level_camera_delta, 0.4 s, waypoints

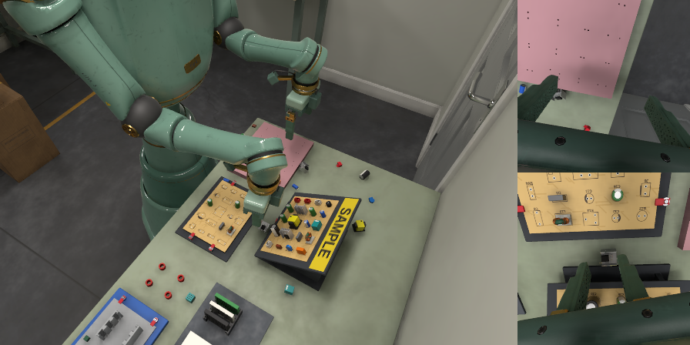R 13 720 440, -3 100 -1, 34 2 94, 35. L 125 688 726, 0 100 0, 51 0 86, 110. Base. Camera 1585, 1 79 62, 100 -1 0

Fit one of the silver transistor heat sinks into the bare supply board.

R511528499501517496500 L500500500
